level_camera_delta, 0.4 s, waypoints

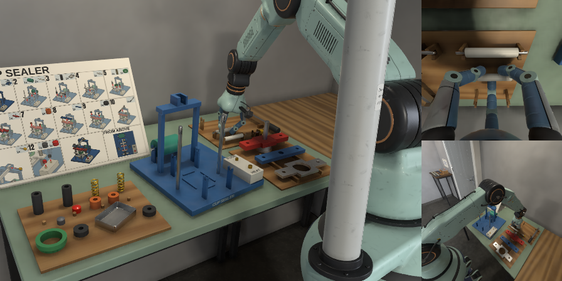R 91 539 1235, -10 98 16, -99 -9 -7, 23, tips 0 -21 147, 19 10 147, -14 8 149. Base. Camera 571, 3 43 90, 100 -7 0

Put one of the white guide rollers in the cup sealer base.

R500485500500500500485t500502500i497501499m504497498 B500500500
